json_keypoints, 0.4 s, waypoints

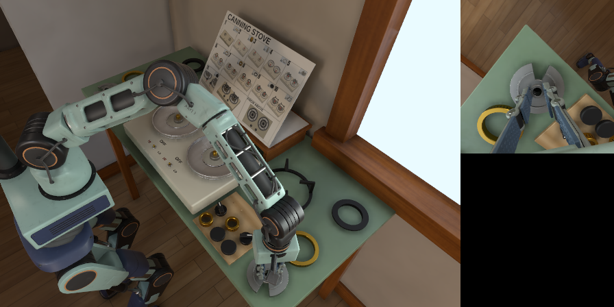R 328 -504 35, 0 0 -100, -84 54 0, 25. Base. Camera 28 -707 895, 42 51 -75, 78 -62 1
{"arm": {"points": [327.7, -504.7, 154.7, 346.9, -516.5, 34.6, 308.8, -491.8, 34.7]}, "base": [0.0, 0.0, 0.000]}

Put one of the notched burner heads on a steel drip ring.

{"arm": {"points": [327.2, -499.0, 174.7, 336.6, -504.2, 54.8, 319.5, -494.0, 54.6]}, "base": [0.0, 0.1, 0.000]}
